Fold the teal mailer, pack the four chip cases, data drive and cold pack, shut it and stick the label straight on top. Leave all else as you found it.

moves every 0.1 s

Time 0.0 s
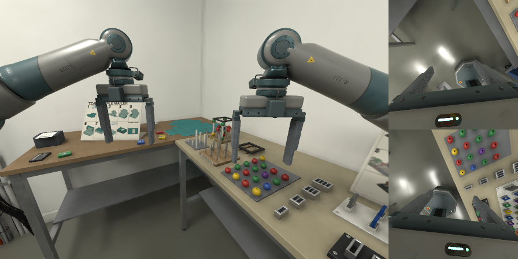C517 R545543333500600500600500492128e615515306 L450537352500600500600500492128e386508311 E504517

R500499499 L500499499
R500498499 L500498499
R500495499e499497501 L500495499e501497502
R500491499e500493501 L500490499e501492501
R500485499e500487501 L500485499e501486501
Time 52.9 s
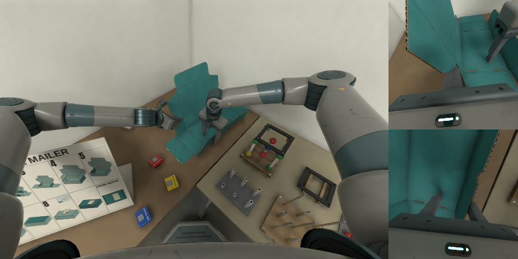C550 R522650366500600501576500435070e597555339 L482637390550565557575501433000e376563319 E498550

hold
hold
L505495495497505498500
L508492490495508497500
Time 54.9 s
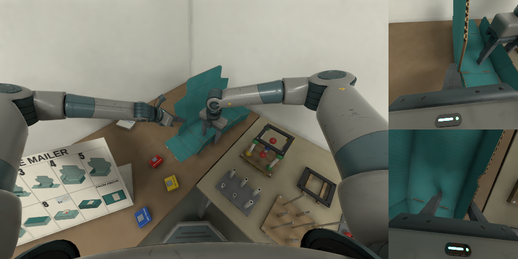C550 R522650366500600501576501435070e597555339 L487637388562564544566487426000e379555322 E498550

R499510492 L500506502512513508500
R499508493 L502506501513514510500
R500507493497498499500 L502504501513515511500
R500506494 L501503501512514511500
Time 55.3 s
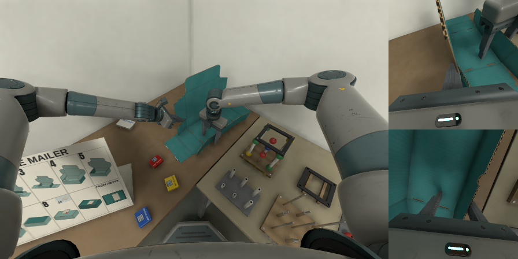C550 R522650366500600501576501435070e597555339 L488638389562564544553506415000e381552323 E498550

R500505494498498499500 L501502500508510508500
hold
hold
hold
hold
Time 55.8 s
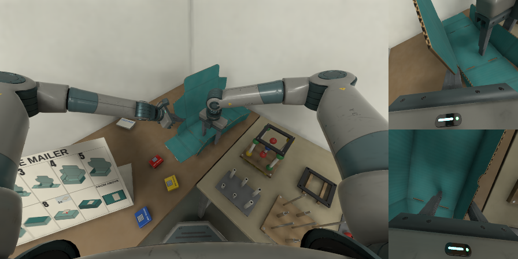C550 R522650366500600501576500435070e598555339 L488638389562565544547514413000e383548325 E498550

L503501495
L507500491
L510500488500501501500
L512501487500501502500
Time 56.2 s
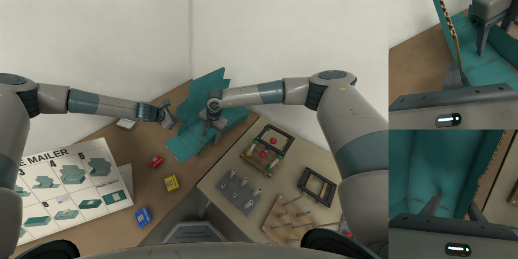C550 R522650366500600501576500435070e598555338 L489637388562566544547514413000e383549324 E498550

L511501489500501504500
L511502490500501504500
R500506496 L511502491500501504500
L510503492500501503500
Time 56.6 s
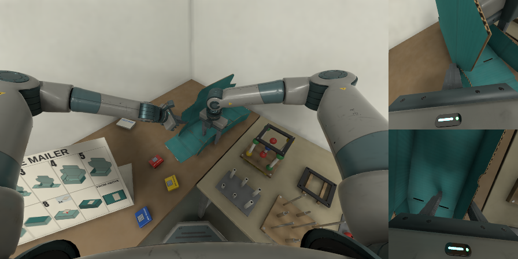C550 R522650366500600501576500436070e598554339 L492637385558568544546517413000e385549326 E498550

L508503493
L507503494499501501500
hold
hold
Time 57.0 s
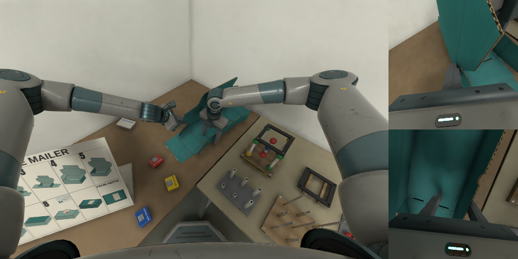C550 R522649366500600501577501436070e598554339 L492637385557569544546518413000e386548327 E498550

L506503496
R500507496
R501502496
R502494494
R507480489 L506504496
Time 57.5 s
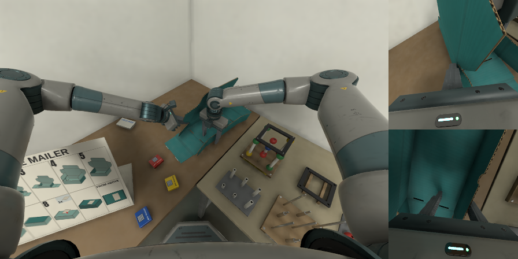C550 R522649365500600500577500436070e599554339 L493637385557569544546518413000e386548327 E498550

R512465484
R516452480 L501502496500500501500
R519448477500500500493 L500501496
R521446474e526466487
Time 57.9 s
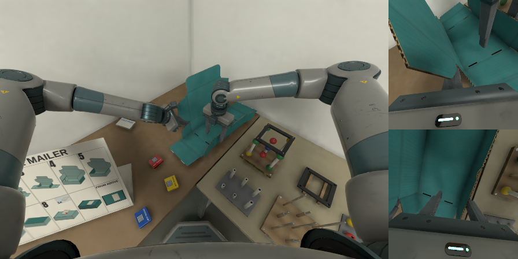C550 R527636359501600500577499436069e605546336 L494638384557570544545518412000e387548327 E498550

R523445472500500500489 L500501498500500502500
R527446470 L501501498
R532447470499500500493 L501500498500500503500
R534449472 L501501497500500504500
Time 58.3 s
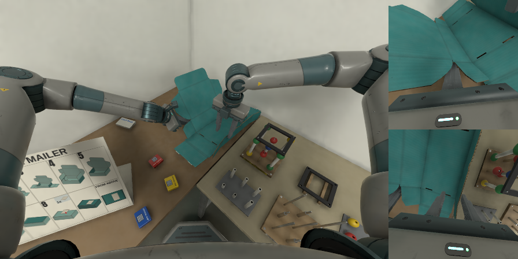C550 R534619351501600500577500436051e616534329 L494637383556570543545518412000e387547327 E498550

R532451476 L502501497501500505500
R526457483 L502502496501500505500
R520464491e516481484 L502502496501500505500
R516469496 L502502497501500506500
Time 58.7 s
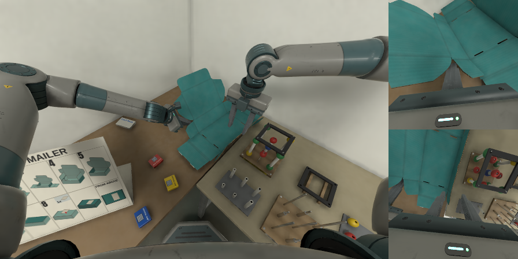C550 R544602344500600500577500436051e625527321 L494638383552573544543522413000e390545329 E498550

R515470498 L502502497501500506500
R515470497 L503503496501500507500
R514471497 L503503495501500507500
R510479497
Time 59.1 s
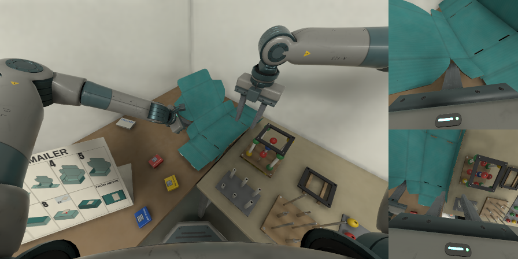C550 R550593343500600499577499436051e630522317 L495640382546577545542526413000e394544331 E498550

L501500498500500503500
hold
L500500500
hold
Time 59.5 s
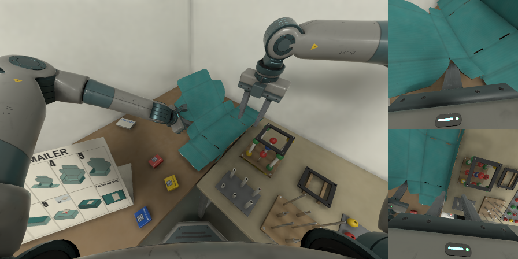C550 R551590343500600499577499436051e630521316 L495640381544578545541527413000e396542332 E498550

hold
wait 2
R499499499
hold
hold
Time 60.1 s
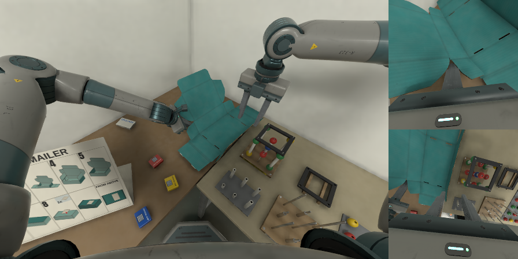C550 R551590343501600499577499436051e630521316 L495640381544578545541527413000e396543332 E498550

R489505497502493500503 L494500499501504497500
R479511495504486501500 L488502499501507494500
R471517493506481502500e485506515 L485503500501510491500
R468519492506479502494 L488502500501510490500
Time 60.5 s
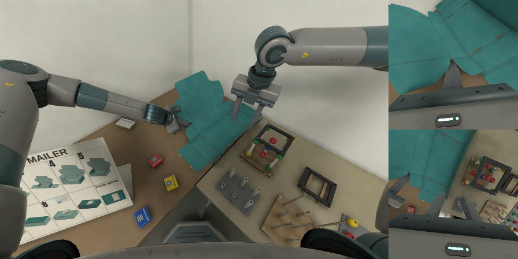C550 R544594342499600504586503449052e627523319 L492641381553574542536525410000e391544329 E498550

R469521492507479502500 L494501501502511490500
R469523491507479502500 L499500502503511491500
R470525492507479502500 L503500502503511491500
R470526493507479501500 L506500502503511491500
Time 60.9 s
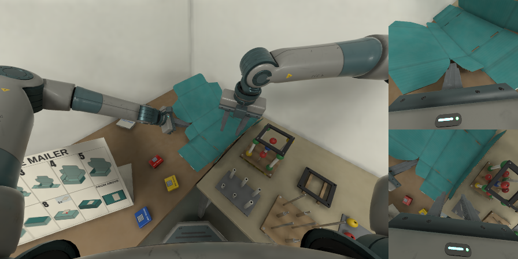C550 R534603340496599511596507472048e621526324 L492642383565567536526525407000e386546327 E498550

R470528493507479501500 L508501502503511491500
R470530492507479500496e475517518 L509501503503511491500
R470533492507479500500 L511500503503511491500
R470536493508479499497 L513500504503511492500
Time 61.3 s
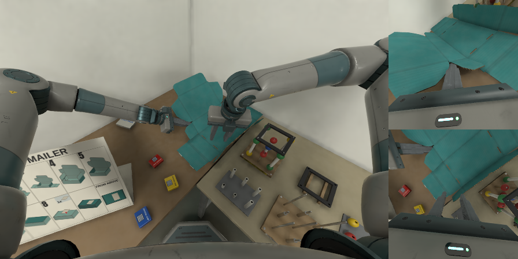C550 R524613338493598518600508497043e613531331 L495641384576558529517525405000e388548327 E498550

R470538493508479499500 L516499504504512492500
R469540493508480499500 L517499504504512492500
R470543492508480499500 L517500504504512492500
R470545492509480499500 L518500504503511492500
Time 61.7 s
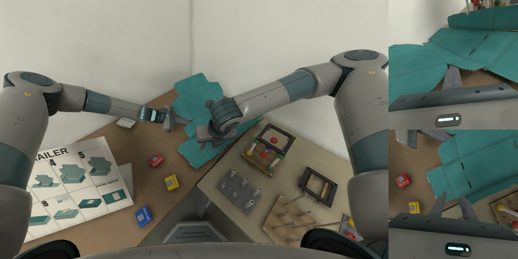C550 R513627336489596524597505522043e603541338 L499641385585549520506528404000e393552330 E498550

R472547492509480498503e464536513 L517500504502508495500
R475546493509481498500
R483532495506486499496 L514499503501501499500
R492517497
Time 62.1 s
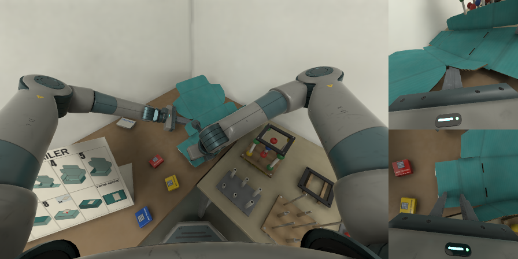C550 R505642333486594530591500542040e591553341 L503643386587546516502530405000e396555331 E498550

hold
hold
hold
hold
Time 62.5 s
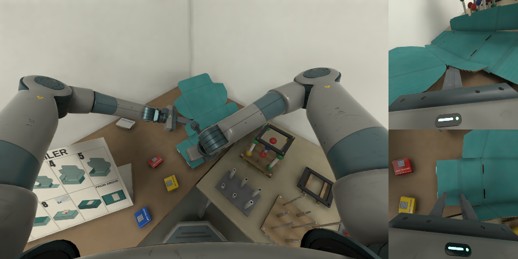C550 R504642333485594531590500543040e590554341 L503642386587546516502530405000e396555331 E498550

hold
hold
hold
hold
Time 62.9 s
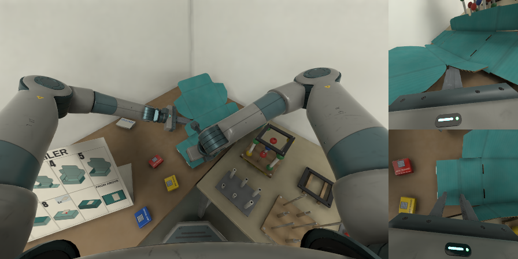C550 R504642333485594531591500542040e590554341 L503642386587546516502530405000e396555331 E498550

R490503505500507500500
R481507511500513499500
R480511510500513499500
R488513505
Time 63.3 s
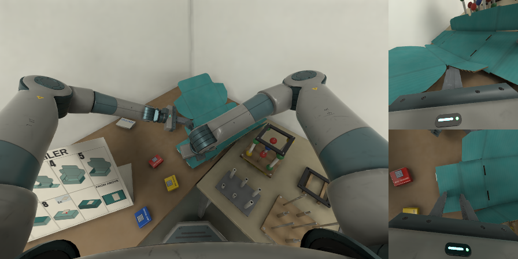C550 R499645336490594532595500531040e583557342 L503642386587546516502530405000e396555331 E498550

R497514500
R501514499
R502512499
R501510499 L500499499
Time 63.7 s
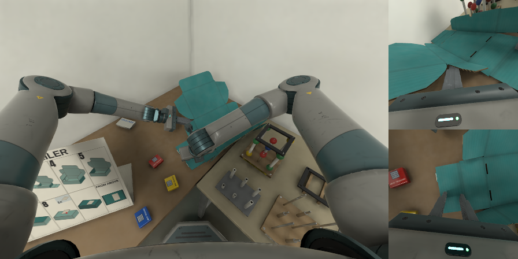C550 R498649337490594532595500530040e581561342 L503642386587546516502530405000e396555331 E498550

R498508500501499500500 L498498500499499501500
R495507501501498500500 L495497501499498501500
R490507503502497501500 L491495503499497502500
R486507505502497501500 L487494505499496502500
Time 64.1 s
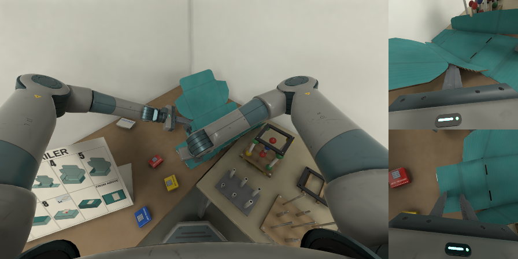C550 R497649337489594534595500532040e580561343 L501642387586547518503529404000e395554332 E498550

R483507507502496501500 L484493506498495503500
R482507508502496501500 L483493505497494503500
R482507509503496501500 L483493505497493503500
R482506509503496501500 L484493505497493504500
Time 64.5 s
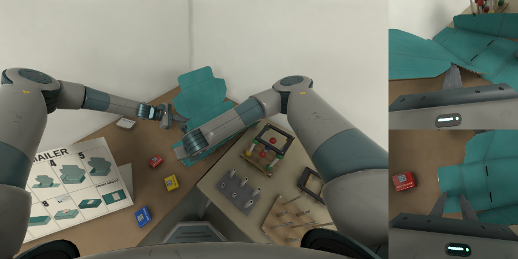C550 R491649340486592536593500536040e577561344 L495640389583551523510527404000e392550330 E498550

R482506509503496501500 L484493505497492504500
R482506509503496502500 L484493505497492505500
R482506508503496502500 L484495503497491505500
R484506507503496501500 L486496500497491505500
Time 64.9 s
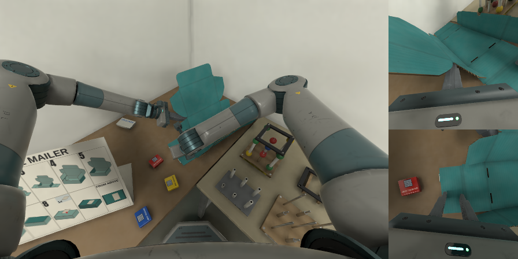C550 R486648342484591538592500540040e573562344 L490638391577557529518524405000e389544329 E498550

R485506507503496501500 L487497498497491505500
R488506506 L489498498497491505500
R492506504502498501500 L493498499497493504500
L497499499
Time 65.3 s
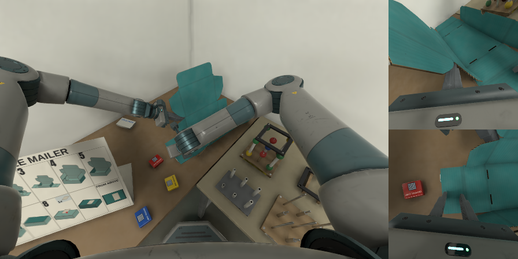C550 R483648344482590539590500543040e571562344 L486637390571562534526523406000e387541327 E498550

hold
hold
R499510501
R498513501
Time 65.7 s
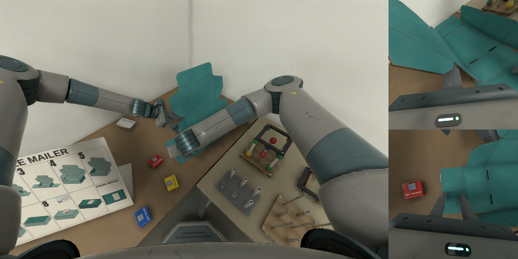C550 R482649344481590540590500543040e571562344 L486637390570562534527522406000e387540328 E498550

R497513502 L498499500500501500500
R494513504500499500500 L496500502
R491513506499498500500 L492500505500502500500
R487513508 L489500506500502499500
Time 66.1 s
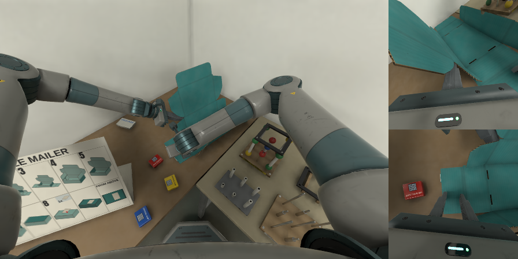C550 R481649345481590539590500544040e570562345 L484638392571563533525522406000e387539329 E498550

R485513511500497500500 L486499507500503499500
R484513512500497500500 L486499506500503500500
R485513512 L488498505500503500500
R488513511500498500500 L492498502
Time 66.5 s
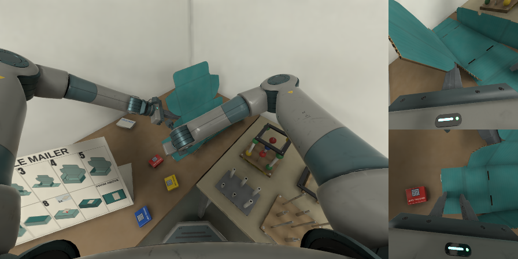C550 R477649348480590538589500546040e567561345 L480637394572562531522522405000e389537329 E498550

R492513508 L496498499
L501498496500501500500
L504498493500501502500
L506499492501501504500
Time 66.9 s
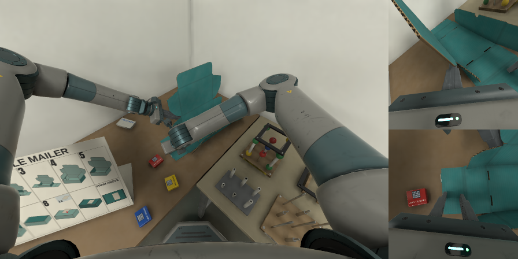C550 R476649349480590538588500547040e566561345 L481637393571563531521523405000e389536329 E498550

L507500491501501506500
L508500490501501506500
L508501490501501506500
L508502490501501506500
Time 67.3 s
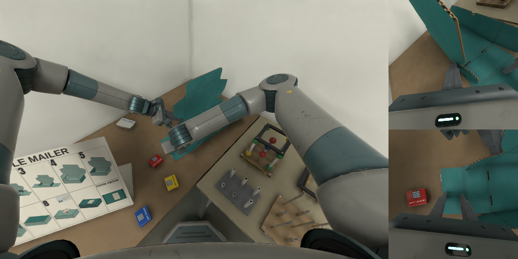C550 R475649349480590538588500547040e566561345 L483637390567567531519525405000e391532329 E498550

L507503491502501506500
L507503492502501506500
L507504491501501506500
L507506491501501506500
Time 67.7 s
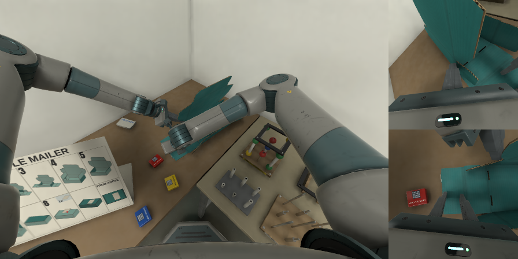C550 R476649349480590538588500547040e566561346 L485637388562571533517529406000e393530330 E498550

L507507491501500506500
L507509491501500506500
L507509492501501506500
L507506493501501505500
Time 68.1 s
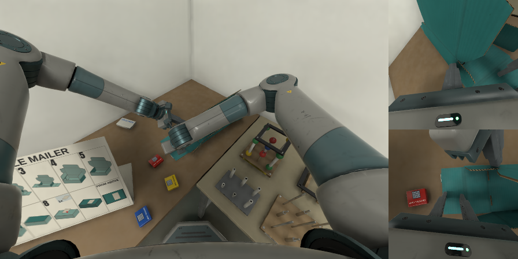C550 R476649349480590538588500547040e566561346 L487639385557575534514532406000e396529331 E498550

L506506494501501505500
L505506495
L504504497500500502500
hold
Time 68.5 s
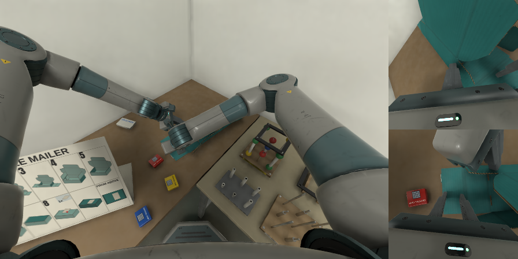C550 R476649349480590538588500547040e566561346 L488640384554577535513533407000e398528333 E498550

hold
L502501499499501500500
hold
hold
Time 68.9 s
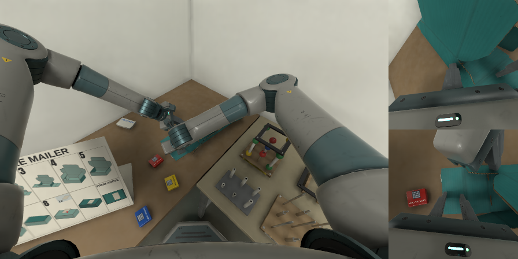C550 R476649349480590538588500547040e566561346 L488640384554577534512533406000e399528333 E498550

hold
L503503498499499500500
L504505497498498501500
L505507496498497502500
L506508496497497502500
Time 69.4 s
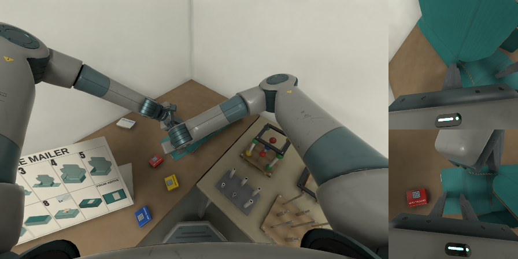C550 R476649349480590538588500547040e566561346 L488641384552578535514532406000e401527333 E498550

L506509495497496502500
L506511495496497502500
L506513495496497502500
L506514495496497502500e512506505
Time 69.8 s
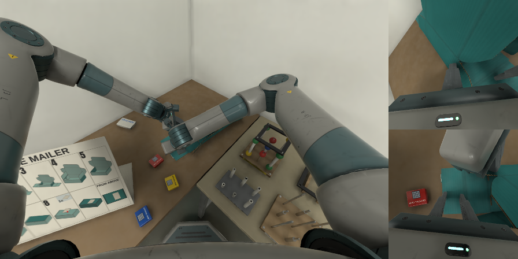C550 R476649349480590538588500547040e566561346 L489642384548580535517531406000e404526335 E498550

Re497506499 L506515495496496502500
L506516495496497502500
L506517496495497502500e513508506
L506518496495497502500
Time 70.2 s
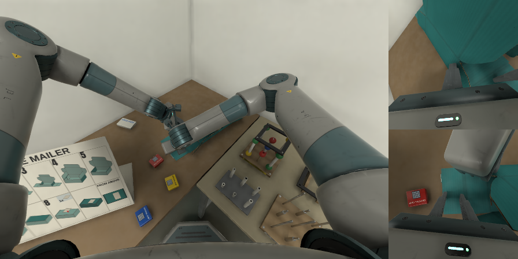C550 R476649350480590538588500547040e566561346 L489642384545582536520530407000e406526335 E498550

hold
hold
L505517496
hold
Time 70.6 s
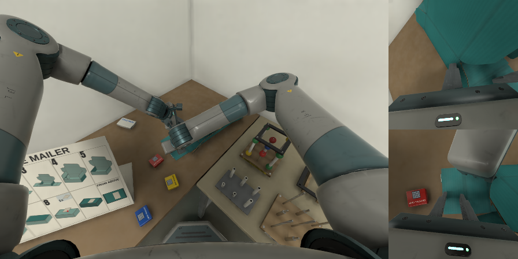C550 R476649350480590538588500547040e566560347 L489642384544583535522528407000e407525336 E498550

hold
hold
hold
hold
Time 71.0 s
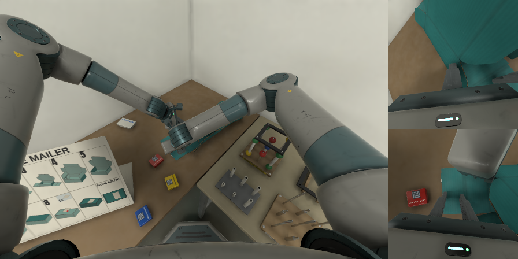C550 R476649350480590538588500547040e566560347 L489642384543583535522528407000e407525336 E498550

hold
hold
hold
hold
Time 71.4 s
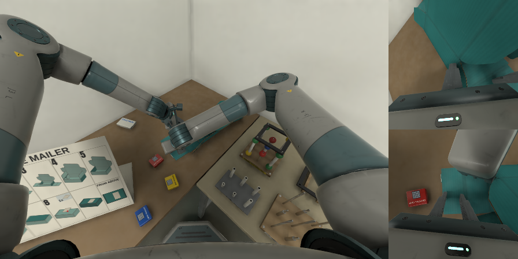C550 R476649350480590538588500547040e566560347 L489643384543583535522528407000e407525336 E498550

hold
hold
hold
hold
